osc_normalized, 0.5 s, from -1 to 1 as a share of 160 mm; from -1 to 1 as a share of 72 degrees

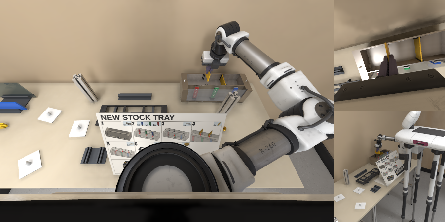R 780 -217 161, 26 0 -97, -1 -100 0, 3. Base. Head 0 57. Camera 240 0 614, 54 0 -84, 0 -100 0

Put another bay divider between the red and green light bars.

[-0.002, 0.004, -0.037, 0.000, 0.000, 0.000, 1.00, 0.000, 0.000, 0.000, 0.000, 0.000]
